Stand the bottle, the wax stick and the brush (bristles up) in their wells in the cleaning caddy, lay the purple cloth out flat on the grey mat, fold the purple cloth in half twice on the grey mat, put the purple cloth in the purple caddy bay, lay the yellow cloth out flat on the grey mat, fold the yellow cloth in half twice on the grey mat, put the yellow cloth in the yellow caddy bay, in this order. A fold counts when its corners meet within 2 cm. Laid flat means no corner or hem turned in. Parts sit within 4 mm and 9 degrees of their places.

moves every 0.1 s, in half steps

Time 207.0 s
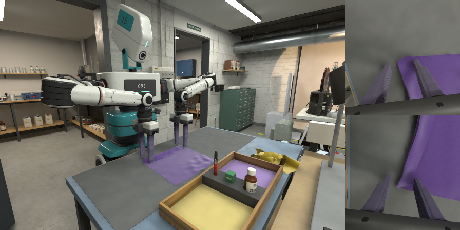C512 R471586427500600501572500430048e418507374 L513586467500600500572500431048e560500522

R481486513 L485482516
R481480510 L486476511
R484472507 L487470510
R489468504 L491468508
R493476502 L492476506
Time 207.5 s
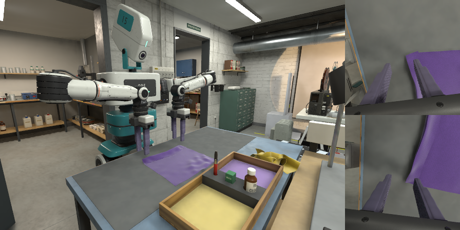C512 R466580430501600500572500430048e416504374 L509579470500600501572500431048e560496523

R496486502 L495486503
R497494500
L500498500
hold
R500500500
R500500500500502500494 L500500500500502500494
R501500498500504500500 L501500498499504502500
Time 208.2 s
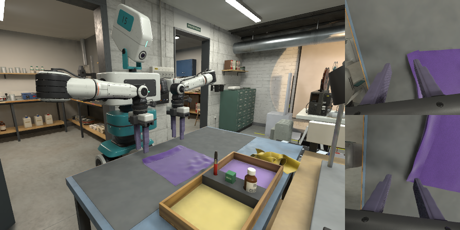C512 R466578430500600501571500430048e416503374 L508577471500600501572501430048e559495523

R504500498500510500500e503492503 L504500495499510502500
R508500496500520500500 L506500492500518500494
R511500493500526500500 L506500492500526500500
R510498490500530500494 L508500491500532500494
R510498490500534500500 L509500489500534500500e499496494
